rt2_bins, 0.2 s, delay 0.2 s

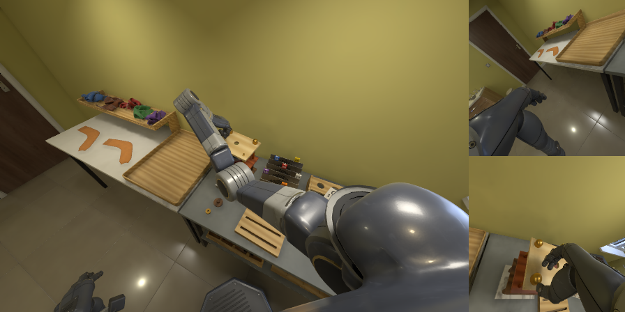R 641 -218 407, 0 0 -100, 14 -99 0, 34, tips 15 22 125, 24 71 125, 7 72 125, -10 41 65, -22 39 59. L 297 295 254, 12 3 -99, -95 -28 -13, 96, tips 15 12 123, 21 -106 124, 4 -106 125, -13 -107 122, -28 -104 102. Base. Head -26 46. Camera 107 -35 860, 63 -30 -72, -44 -90 0

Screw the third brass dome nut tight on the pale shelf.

0 122 115 129 128 128 169 165 128 128 128 128 128 128 128 128 128 128 128 128 128 128 128 128 128 128 128 128 128 0 128 128 128 128 128 128 128 128 128 128 128 128 128 128 128 128 128 128 128 128
